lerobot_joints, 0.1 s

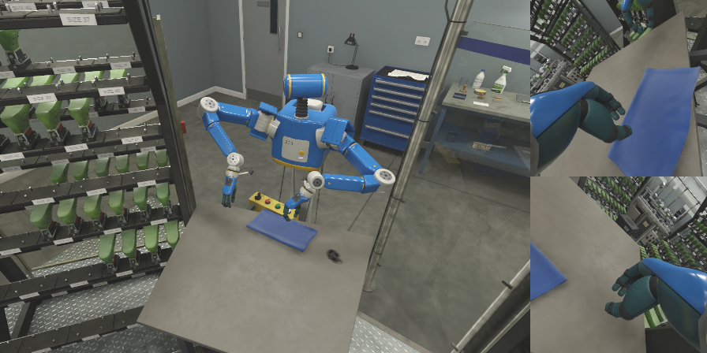R joints 106 73 -119 127 -132 49 -86, 535 -194 122, 1 0 -100, 100 2 1, 25, tips 16 27 124, 21 67 126, 4 67 125. L joints 44 65 -45 128 59 -64 30, 496 123 117, 2 -1 -100, -78 63 -2, 23, tips 15 -27 125, 21 -66 126, 4 -66 125. Torso joints 692. Base. Camera 1486 431 1116, -73 -33 -59, -41 91 0
{"right_j1.pos": 106.3, "right_j2.pos": 72.7, "right_j3.pos": -119.0, "right_j4.pos": 126.6, "right_j5.pos": -131.8, "right_j6.pos": 49.1, "right_j7.pos": -85.6, "right_grip.pos": 26, "right_thumb_x.pos": 15.6, "right_thumb_y.pos": 26.8, "right_thumb_z.pos": 124.4, "right_index_x.pos": 21.1, "right_index_y.pos": 67.3, "right_index_z.pos": 125.7, "right_middle_x.pos": 3.7, "right_middle_y.pos": 67.0, "right_middle_z.pos": 125.3, "left_j1.pos": 43.7, "left_j2.pos": 64.7, "left_j3.pos": -44.8, "left_j4.pos": 127.6, "left_j5.pos": 58.7, "left_j6.pos": -63.5, "left_j7.pos": 30.2, "left_grip.pos": 24, "left_thumb_x.pos": 15.1, "left_thumb_y.pos": -27.5, "left_thumb_z.pos": 124.7, "left_index_x.pos": 20.9, "left_index_y.pos": -66.1, "left_index_z.pos": 125.7, "left_middle_x.pos": 3.8, "left_middle_y.pos": -65.9, "left_middle_z.pos": 125.1, "t1.pos": 692.4, "forward.pos": 0.0, "left.pos": 0.0, "turn_left.pos": 0.0}

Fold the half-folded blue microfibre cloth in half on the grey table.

{"right_j1.pos": 106.6, "right_j2.pos": 77.2, "right_j3.pos": -121.5, "right_j4.pos": 120.4, "right_j5.pos": -127.2, "right_j6.pos": 40.6, "right_j7.pos": -98.1, "right_grip.pos": 26, "right_thumb_x.pos": 15.5, "right_thumb_y.pos": 26.4, "right_thumb_z.pos": 124.4, "right_index_x.pos": 21.2, "right_index_y.pos": 67.8, "right_index_z.pos": 125.5, "right_middle_x.pos": 3.7, "right_middle_y.pos": 67.0, "right_middle_z.pos": 125.3, "left_j1.pos": 47.6, "left_j2.pos": 60.7, "left_j3.pos": -47.0, "left_j4.pos": 123.3, "left_j5.pos": 65.2, "left_j6.pos": -62.5, "left_j7.pos": 19.5, "left_grip.pos": 24, "left_thumb_x.pos": 15.0, "left_thumb_y.pos": -27.5, "left_thumb_z.pos": 124.7, "left_index_x.pos": 20.9, "left_index_y.pos": -66.0, "left_index_z.pos": 125.8, "left_middle_x.pos": 3.9, "left_middle_y.pos": -66.4, "left_middle_z.pos": 125.2, "t1.pos": 692.4, "forward.pos": 0.0, "left.pos": 0.0, "turn_left.pos": 0.0}
